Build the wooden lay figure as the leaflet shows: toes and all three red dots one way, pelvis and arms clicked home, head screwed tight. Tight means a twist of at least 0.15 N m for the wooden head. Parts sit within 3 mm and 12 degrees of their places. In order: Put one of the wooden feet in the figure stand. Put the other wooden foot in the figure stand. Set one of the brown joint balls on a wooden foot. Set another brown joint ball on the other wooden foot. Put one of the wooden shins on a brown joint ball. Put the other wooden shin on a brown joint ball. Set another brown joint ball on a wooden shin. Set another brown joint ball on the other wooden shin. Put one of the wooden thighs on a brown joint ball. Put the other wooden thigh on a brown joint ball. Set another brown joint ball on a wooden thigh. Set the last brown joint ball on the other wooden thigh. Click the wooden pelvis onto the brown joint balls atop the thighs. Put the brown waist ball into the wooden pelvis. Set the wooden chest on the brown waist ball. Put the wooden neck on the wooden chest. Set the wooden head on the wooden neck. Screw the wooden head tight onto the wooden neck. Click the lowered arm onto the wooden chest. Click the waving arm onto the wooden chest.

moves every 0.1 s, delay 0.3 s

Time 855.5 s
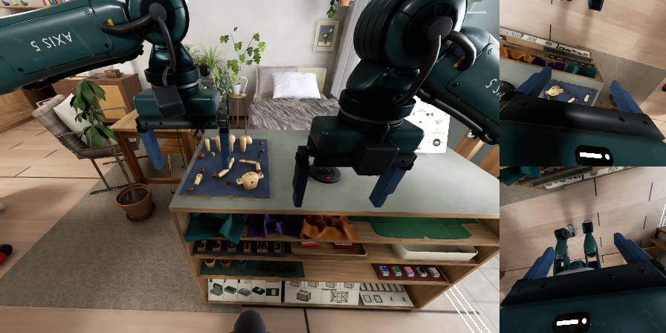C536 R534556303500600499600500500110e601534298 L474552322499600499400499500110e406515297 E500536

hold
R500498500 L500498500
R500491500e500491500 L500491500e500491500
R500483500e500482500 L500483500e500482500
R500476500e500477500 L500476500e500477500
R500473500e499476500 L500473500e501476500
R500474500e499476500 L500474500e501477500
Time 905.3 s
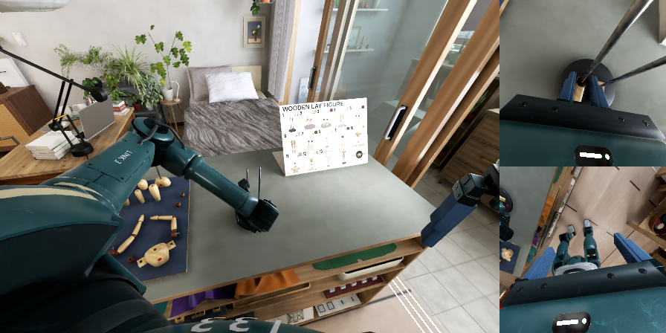C538 R567555276499600500586500449110e622533237 L498633360482572567597500525026e446554340 E531538

L493482472500497500500
L480486465500493500500e494500499
L464493468500489500500e484501498
L451499477500486500500e474502495
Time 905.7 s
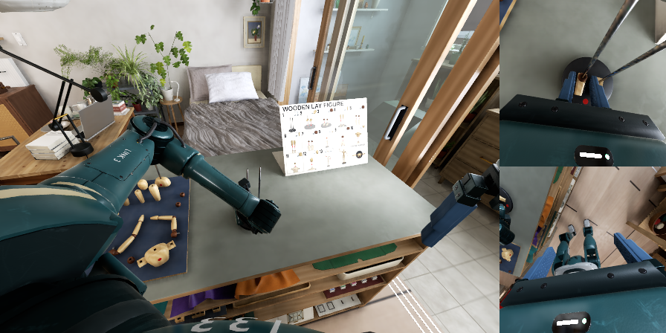C538 R567555276499600500586500449110e622533237 L498629355482572567596500526032e447553340 E531538

L444502493500485500500e461498492
L444501509500486500500
L446501520500487501500
L448501526500487501500
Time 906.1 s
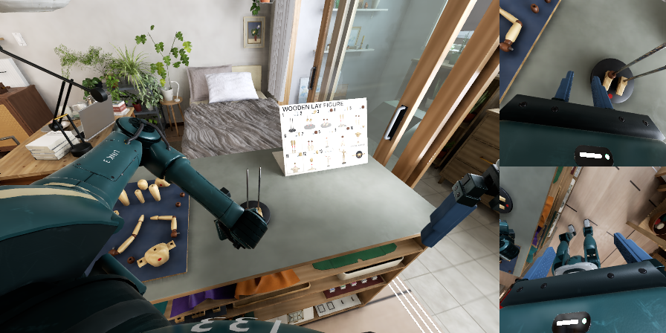C538 R567555276499600500586500449110e622533237 L482626343471572563591500542035e440553339 E531538

L449501529500487500500
L450502529500488500500
L454504528500490500500e472491483
L459507526500491500500
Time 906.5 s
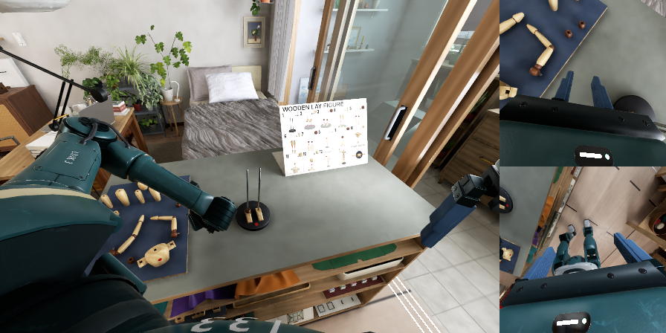C538 R567555276499600500586500449110e622533237 L459627352459572556581500559035e420550333 E531538

L471510520
L482511513500498500500
L492507507
L498503502
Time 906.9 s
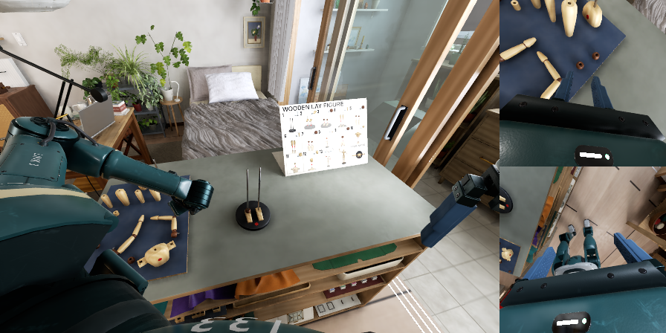C538 R567555276499600500586500449110e622533237 L441629363452572550572500570035e407547325 E531538

hold
hold
hold
hold
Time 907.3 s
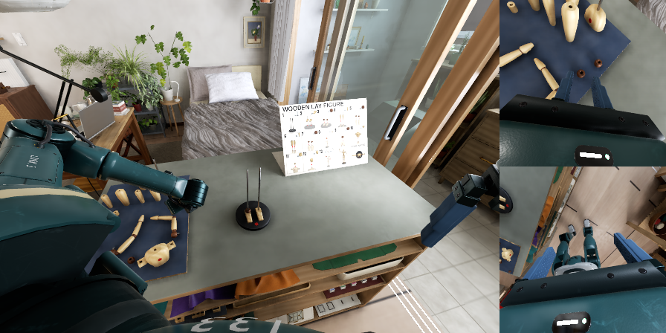C538 R567555276499600500586500449110e622533237 L438632366451572549571500570035e406547324 E531538

hold
L501500500
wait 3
L496504503
L493508506
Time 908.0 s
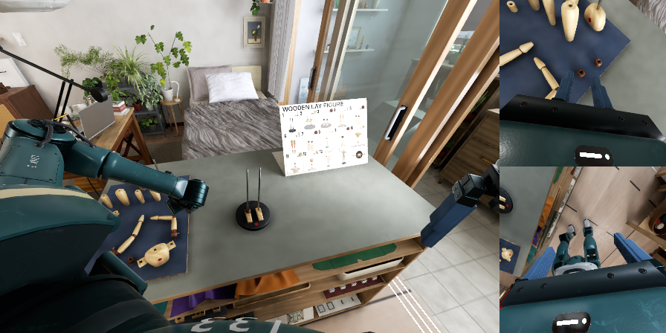C538 R567555276499600500586500449110e622533237 L438632366451572549571500570035e406547324 E531538

L491510507
L492510507
L493510506
L494509505
L496505504
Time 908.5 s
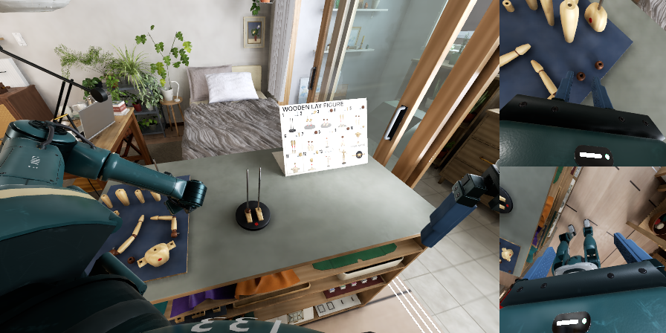C538 R567555276499600500586500449110e622533237 L436634368451572549571500570035e406548324 E531538

hold
L500500500
L500500500500500500479
hold
